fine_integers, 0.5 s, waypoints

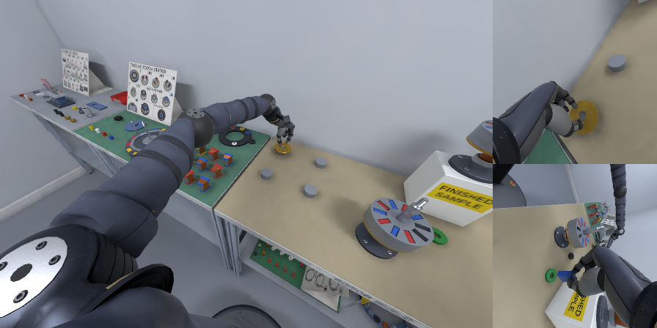R 531 -426 163, 45 11 -88, -24 97 0, 0, tips 15 35 124, 16 57 126, 7 44 65, -10 41 57, -21 41 52. L 765 180 63, -2 -3 -100, -85 53 0, 12, tips 15 -27 124, 15 -66 126, 6 -43 74, -10 -40 66, -21 -39 60. Base. Camera 123 38 520, 64 34 -69, 47 -88 0
53088,-42648,16259,-3293,26365,748,0,1503,3531,12425,1588,5691,12563,679,4370,6459,-964,4100,5698,-2144,4086,5198,76459,17995,6295,15081,-27189,326,1217,1495,-2732,12409,1490,-6562,12561,623,-4336,7396,-983,-4032,6576,-2105,-3933,5963,0,0,0

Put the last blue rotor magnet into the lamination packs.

48219,-28721,17899,-9333,24718,2499,0,1615,4880,11907,1875,4285,12082,675,4416,6368,-1045,4268,5596,-2108,4088,5202,76465,18015,6318,15085,-27190,329,1203,1500,-2767,12389,1458,-6565,12551,663,-4351,7429,-989,-4037,6564,-2113,-3929,5933,1,3,-1
